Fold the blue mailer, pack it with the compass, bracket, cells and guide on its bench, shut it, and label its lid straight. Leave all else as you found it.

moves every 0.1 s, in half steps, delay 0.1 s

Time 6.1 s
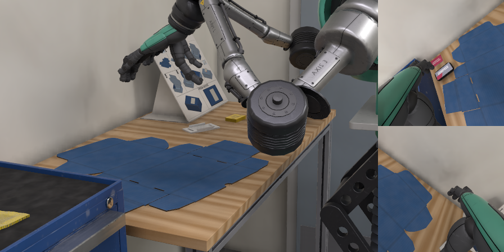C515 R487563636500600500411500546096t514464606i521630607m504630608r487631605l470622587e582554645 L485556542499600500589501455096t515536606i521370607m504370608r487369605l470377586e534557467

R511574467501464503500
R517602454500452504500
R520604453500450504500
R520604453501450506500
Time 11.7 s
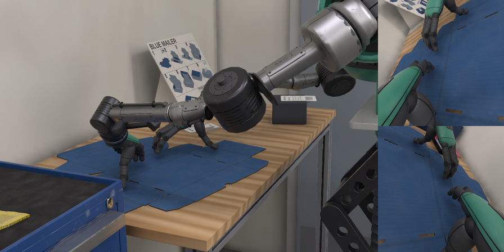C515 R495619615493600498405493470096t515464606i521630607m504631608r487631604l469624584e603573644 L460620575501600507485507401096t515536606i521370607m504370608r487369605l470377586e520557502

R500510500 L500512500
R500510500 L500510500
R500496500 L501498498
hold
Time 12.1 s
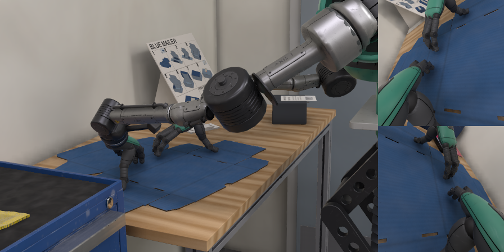C515 R495621615494600498405493470096t515464606i521630607m504631608r487631604l469624584e603574643 L460621576500600506485506401096t515537605i521370607m504370608r487369605l470377586e520557503

Lt500499502
hold
hold
L500500500
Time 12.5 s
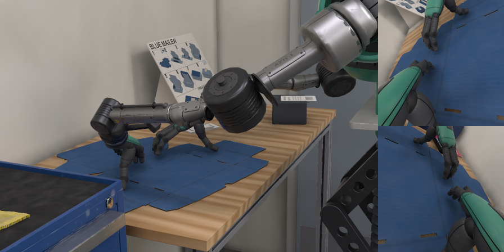C515 R495620615493600498405493470096t515464606i521630607m504631608r487631604l469624584e603574643 L461620575500600506485506401096t515536607i521370607m504370608r487369605l470377586e520557503

R499504502 L500502500503500499500
R497510501500502500500 L500504500504502498500t501500500
R498512499
R498506499 L500504500
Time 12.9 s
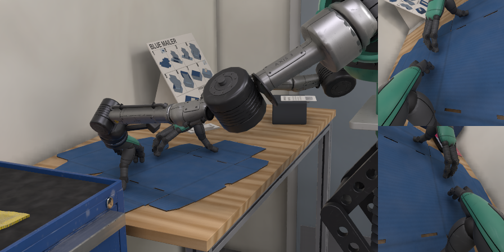C515 R495622615494600498405493471096t515463605i521630607m504631608r487631604l469624584e602574643 L460620575501600507484507402096t516537606i521370607m504370608r487369605l470377586e520557503

R500504507500496500500 L506504502503496499500
R500504519499488502500t500501502 L518504505503486499500
R504504531501482503500 L531504508503480499500
R507502538501480503500 L539504513501480498500
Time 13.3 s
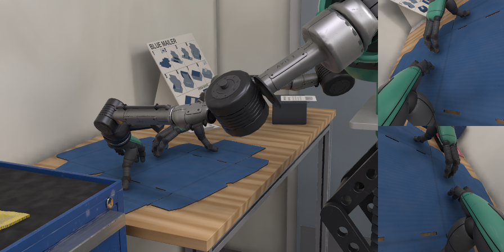C515 R495622617494600497406494466096t518463605i521630607m504631608r487631604l469624584e602573644 L463620576500600507490507401096t513536606i521370607m504370608r487369605l470377586e521558500

R514504542499478502500t496501501 L545504519501480498500t503499500
R518506549499480502500 L548504525503480499500
R525506554499482502500t495501501 L550502534503484499500t503499500
R532504554499488502500t495501501 L548502540503488499500
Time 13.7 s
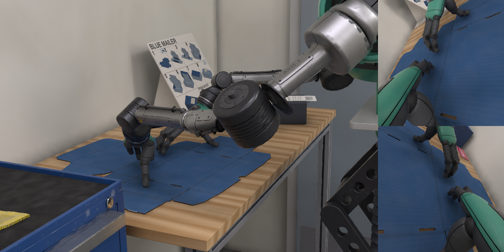C515 R498621626495600497412494453096t518463606i521630607m504631608r487631604l469624584e603570648 L471621580499600507504507400096t515537605i521370607m504370608r487369605l470377586e524561492

R536506551t495501501 L546502543t502499501
R540506549 L542502546
R533506537t497501500 L532502539t501498502
R519504519 L516500520
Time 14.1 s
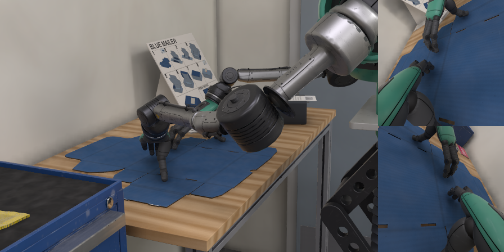C515 R505621636495600497414494450096t513464606i521630607m504631608r487631604l469624584e610569654 L481621590499600507508507401096t516537605i521370607m504370608r487369605l470377586e526564493

R506496506 L504492505
R502484501 L500482500t501498502
R500470500t500500501 L498468499
R500458500t502500500 L498458499t499501500
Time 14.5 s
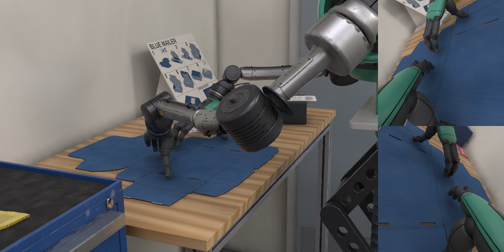C515 R506618637494600497414494450096t512464607i521630607m504631608r487631604l469624584e612568655 L482617591499600508508508401096t516535607i521370607m504370608r487369605l470377586e525563492

R500464500t503499500 L500462500
R500482500t502499499 Lt499501499
L500496500
hold
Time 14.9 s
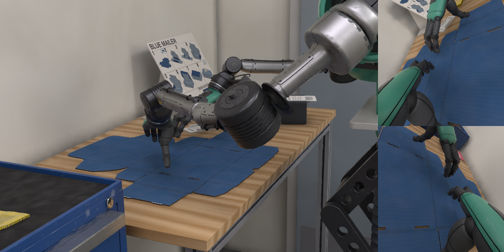C515 R506614637494600497414493450096t515464606i521630607m504631608r487631604l469624584e612567656 L482612591499600508508508401096t515536606i521370607m504370608r487369605l470377586e525562492

hold
Lt500500501i500501501m500501500
Lt500495505i498506506m500519506r500509505l499499499
Lt501488511i496513512m500558501r500546510l501519514
Lt501481513i495519513m501577478r501580488l505559516
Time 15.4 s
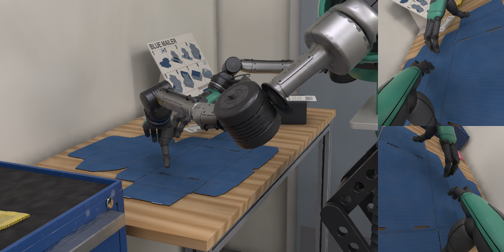C515 R506614637494600496414493450096t515463606i521630607m504631608r487631604l469624584e612567656 L482612591499600508508508401096t515535608i521372609m504375610r487372606l470377586e525562492

Lt500483511i496518511m502560462r502573464l509579488
Lt501488506m502527469r503539457l507558459
Ll504523461
Lt499498501m501502494l501502481
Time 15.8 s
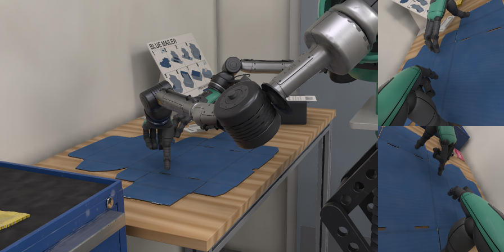C515 R506614637494600496414493450096t515463606i521630607m504631608r487631604l469624584e612567656 L482612591499600508508508401076t516515622i515393623m506455580r489458579l478459579e525562492

Lm500501497l500500495
Lr500500498l500500498
Rt500501501i499498501m500498501 Lr500500498
Rt500506506i497493507m500479507r500490506l500499501 Lr500500498
Rt501513512i496485513m500438500r500451510l502476518 Lr500500498
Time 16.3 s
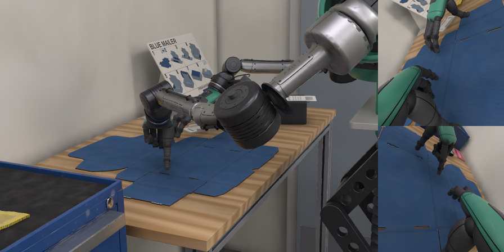C515 R506614637494600496414493450096t515464607i521629608m504629609r487630605l469624585e612567656 L482612591499600508508508401072t515513623i515394623m506457575r490460568l478461560e525562492

Rt499519514i496483513m501426480r501418485l507436515 Lr500500498
Rt500518510i497482509m502443464r502428460l509421483
Ri498489505m502474467r501463455l506446456
Rm501492482r501491475l502481463
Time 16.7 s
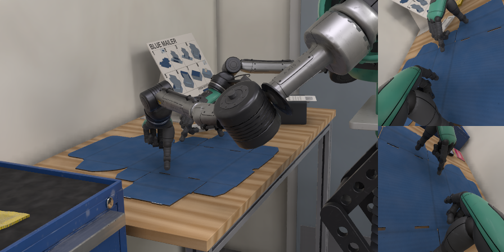C515 R506614637494600496414493450084t515482621i516611622m505552592r489549592l476557598e612567656 L482612591499600508508508401072t515513623i515394623m506457575r490460566l478461560e525562492

Rr501499494l501498487
Rm500499498r501500498l501500498
Rr500500498l501500498
Rr500500498l500501497
R501498503500498500500t500508502i500498501 L497498498500502500500t500493501i500508502
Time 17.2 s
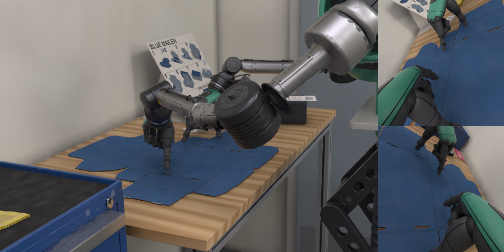C515 R506614637494600496414493450072t515488623i515606624m506543574r490540567l479539561e612567656 L482612591499600508508508401072t515512623i515394623m506457575r490460566l478461560e525562492

R499490516500490500500t500514502i500493502l500500499 L478494486500512500500t500488501i500515502
R496482536500480500500t500515500i500489502 L454486471500524500500t500486500i500517496
R496480545500476500500t500513494i500488501 L441482463500530500500t500488496i500513492
R495480546500474500500t500511487i500489495 L439482462500532500500t500488489i501511484
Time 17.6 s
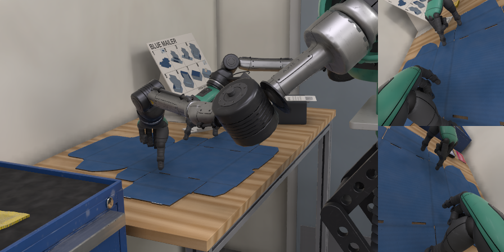C515 R506611642494600496419493442052t515503624i515596626m506543574r490540566l479539560e609564657 L475610587500600508496508400049t515499624i515413622m506457575r490460566l478461560e522559494

R497478546500474500500t501511484i500490490 L442482461500530500500t501488484i500504492
R497478546500476500500t500505491i500490484 L444480462500530500500t500495491i500503493
R497484538500478500500t499503496i500494493 L450486466500528500500t500497495i500501498
R497492531500482500500t500509497i500494502m500500498r500500498l500500498 L458496473500522500500t499496500i500505499m500500499r500500499l501500499
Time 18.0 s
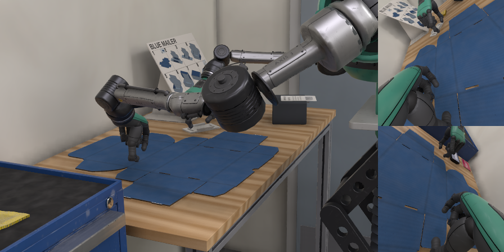C515 R505608650495600495430493429033t516515609i515582615m506543574r490540566l479539560e604560658 L464607579502600508477508403033t516486610i516420611m506457575r490460566l478461560e519555500

R499504521500490500500t500501498i500498496m500500501r500500499l501500500 L475514484498514499500t500499498i500501498m500499500r500500499l501500500
R500516507500496500500t500503500i501495496m500500499l500500499 L492526495t499499500i500502499m500500499
R502522501t500496500i500505498m500500501r500500501l500500501 L501532498499500502500t500494499i501507497m500500497r500500498l500499498
R501524498t501499500i500503500 L501532498t500500499i500501500m500501500r500500501l500499500
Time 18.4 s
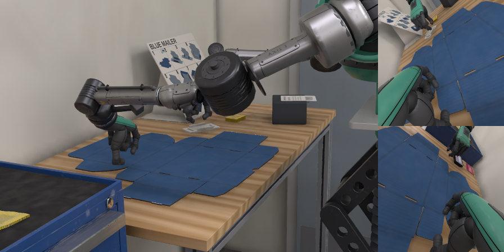C515 R504608655496600494436493423026t516518607i516576610m506543574r490540565l479539559e599558657 L459609575504600508466509406030t515484609i516423608m506456574r490460566l479461560e516551510

R501524498t500498499i500501497 L500522500t501501498i500497500m500500501r500500501l500500501
R498524499 L500508500m500500502
R500516500t500499500
hold
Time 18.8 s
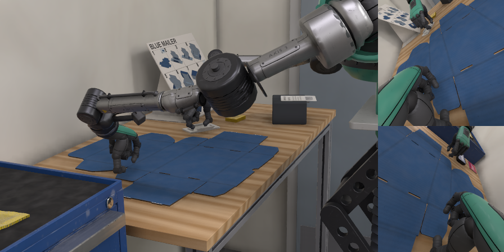C515 R504614655496600494436493423029t516517607i516578608m506543574r490540566l478539560e598560656 L459614575503600508466508406029t516483607i516423608m506457574r490460566l479461560e517552511

hold
hold
hold
R500504500 L500504500
R500508500 L500508500
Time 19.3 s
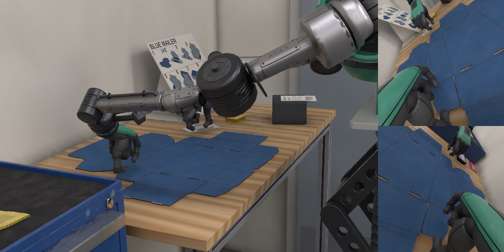C515 R504614655496600494436493423030t516516607i516578608m506543574r490540566l478539560e598560655 L459614575503600508466508406030t516484607i516422608m506457574r490460566l479461560e517552511

R498512499 L500510500
R498512499 L500512500500502500500
R499510497 L500512500
R501510498 L500510500
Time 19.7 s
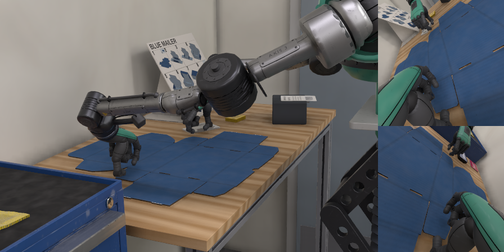C515 R504617655496600494436493423030t516516607i516578608m506543574r490540566l478539560e598560655 L459616575503600508466508406030t516484607i516422608m506457574r490460566l479461560e517552513

R501510498 L500510500
R500510500 L502510501
R500510500 L500510500
R500508500 L500510500
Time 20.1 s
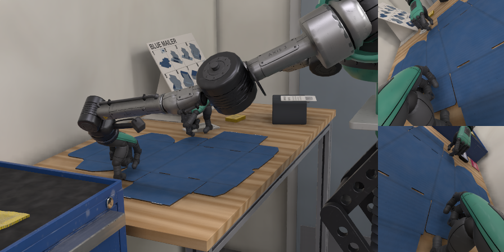C515 R504619655496600494436493423030t516516607i516578608m506543574r490540566l478539560e597561654 L459619575503600508466508406030t516484607i516422608m506457574r490460566l479461560e517552515

R500508500 L500508500
R500510500 L500510500
R500510500 L500510500
R500510500 L502510501
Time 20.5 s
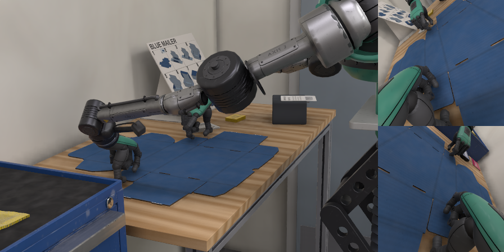C515 R504621655496600494436493423030t516516607i516578608m506543574r490540566l478539560e597561653 L458621575503600508466508406030t516484607i516422608m506457574r490460566l479461560e517551517

R500498500 L500500500
hold
Lt500501500
hold
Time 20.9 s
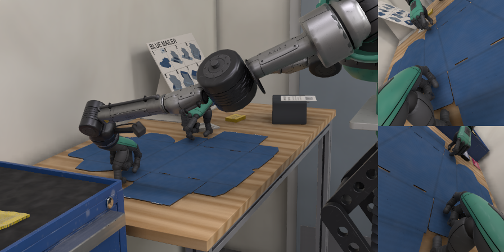C515 R504622655496600494436493423030t516516607i516578608m506543574r490540566l478539560e597561653 L458621575503600507466508406029t516484607i516422608m506457574r490460566l479461560e517551518

L501500498
hold
L501500498
R500502500
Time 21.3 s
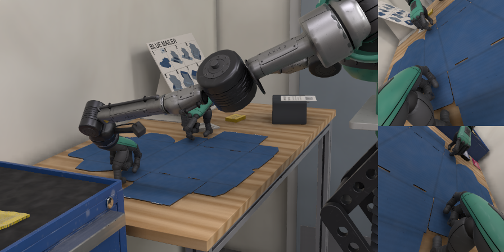C515 R504622655496600494436493423030t516516607i516578608m506543574r490540566l478539560e597561653 L458621575503600507466508406030t516484607i516422608m506457574r490460566l479461560e517551518

hold
R500502500
hold
hold
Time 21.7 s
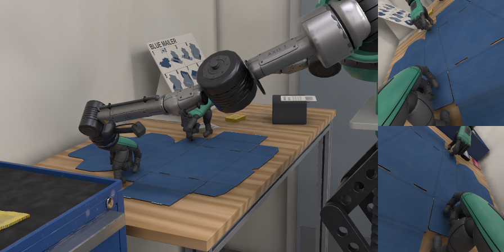C515 R504622655496600494436493423030t516516607i516578608m506543574r490540566l478539560e597561653 L459621575503600507466508406030t516484607i516422608m506457574r490460566l479461560e517551517

hold
R500502500
R500504500
hold
hold
L500502500
L500504500
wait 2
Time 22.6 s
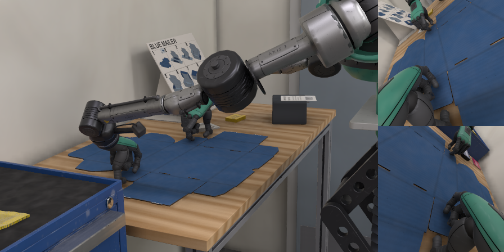C515 R504622655496600495436493423029t516516607i516578608m506543574r490540566l478539560e596561653 L459621575503600508466508406030t516484607i516422608m506457574r490460566l479461560e517551517

R495502492500502500500 L503502507
R491498487 L509500513498498499500t499500500
R490498486 L510500514
R491496487 L507498511
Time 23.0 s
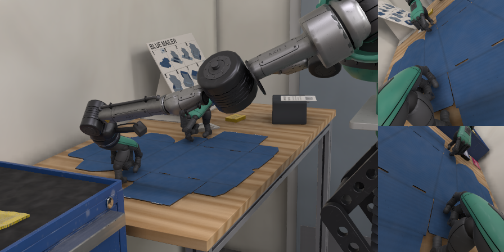C515 R503622653496600495436493424030t516516607i516578608m506543574r490540566l478539560e596562652 L459621576503600507466507406030t516484607i516422608m506457574r490460566l479461560e518552517

R495490490 L505490510
R496482491t500501499 L505480510502500501500
R495474490 L505472510t501498499
R493468489t500503498 L507468511t501497499
